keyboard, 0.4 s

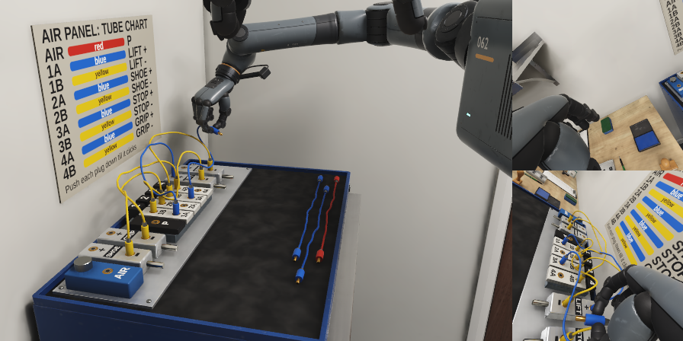R -112 318 1121, -9 100 -2, -68 -8 -73, 1, tips 17 33 107, 25 56 109, 6 45 65, -13 42 58. L 41 11 321, 0 100 0, 100 0 -1, 96, tips 17 13 122, 29 -106 123, 6 -107 125, -18 -107 121. Base. Camera 453, 0 35 94, 100 0 0

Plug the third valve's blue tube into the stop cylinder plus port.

R> a57 r7 w33 i8 j20 x1 thumb 0 1 -1 index -1 -3 -2 middle 0 0 -1
